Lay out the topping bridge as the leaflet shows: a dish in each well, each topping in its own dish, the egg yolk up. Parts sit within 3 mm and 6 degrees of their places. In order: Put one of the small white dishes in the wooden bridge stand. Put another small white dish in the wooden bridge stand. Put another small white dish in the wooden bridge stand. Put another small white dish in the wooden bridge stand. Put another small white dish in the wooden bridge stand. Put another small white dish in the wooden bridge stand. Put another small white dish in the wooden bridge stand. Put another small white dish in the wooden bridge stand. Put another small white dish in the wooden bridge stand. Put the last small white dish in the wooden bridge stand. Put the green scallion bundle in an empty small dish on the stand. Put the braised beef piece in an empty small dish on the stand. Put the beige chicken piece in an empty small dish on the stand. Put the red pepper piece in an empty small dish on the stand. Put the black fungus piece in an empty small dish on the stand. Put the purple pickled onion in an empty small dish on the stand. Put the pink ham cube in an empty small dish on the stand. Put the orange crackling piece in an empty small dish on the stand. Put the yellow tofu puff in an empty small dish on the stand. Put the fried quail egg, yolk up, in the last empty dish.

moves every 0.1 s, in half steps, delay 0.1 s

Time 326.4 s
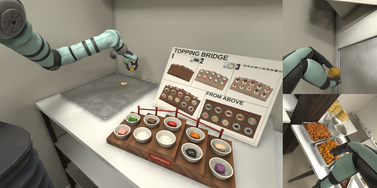C528 R473527209499600501596501471081t513490603i518589604m503589605e406479156 L490565447497595531401500490013t513480604i513445606m506464560e404540404

L532488425499536499500
L529490425499534499500
L526492425499534499500
L526494425499536499500
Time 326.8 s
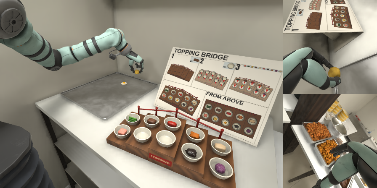C528 R473527209499600501596501471081t513490603i518589604m503589605e406479156 L497563430505595531401500516013t513480604i513445606m506464560e405541404

L523496425497536500500
L521498428499536501500e516504501
L518498431500536500500
L515496431499536499500
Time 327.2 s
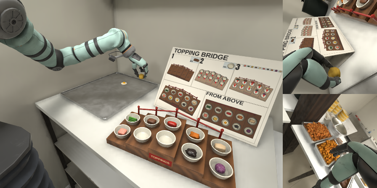C528 R473527209499600501596501471081t513490603i518589604m503589605e406479156 L503563414513595529409499542013t513479604i513445606m506463560e408541404

L512496431497536500500
L509496431497534500500
L506494433499534499500e518502498
L506494433499536499500
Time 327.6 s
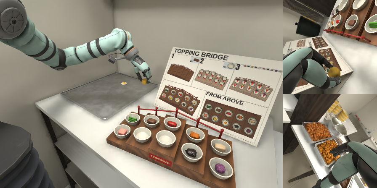C528 R473527209499600501596501471081t513490603i518589604m503589605e406479156 L506563398520595524424500565013t513479604i513445606m506463560e411540405

L504498436500536500500
L502498438500534500500
L499496438497534500500
L498498439499536501500e524502498
